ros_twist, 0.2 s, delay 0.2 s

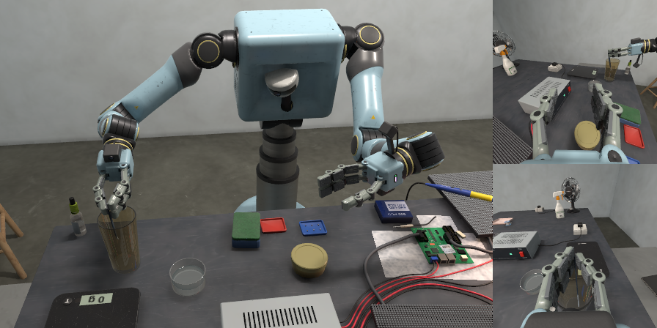R 652 -462 176, 97 -1 -23, -1 -100 0, 2. L 700 -31 207, 36 -92 -15, -93 -35 -9, 60. Camera 1334 -270 696, -84 9 -54, 11 99 0

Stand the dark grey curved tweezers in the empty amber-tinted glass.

right_twist: {linear: {x: -0.002, y: 0.000, z: -0.036}, angular: {x: 0.00, y: 0.00, z: 0.00}}
right_gripper: {position: 0.000}
left_twist: {linear: {x: 0.000, y: 0.000, z: 0.000}, angular: {x: 0.00, y: 0.00, z: 0.00}}
left_gripper: {position: 0.060}
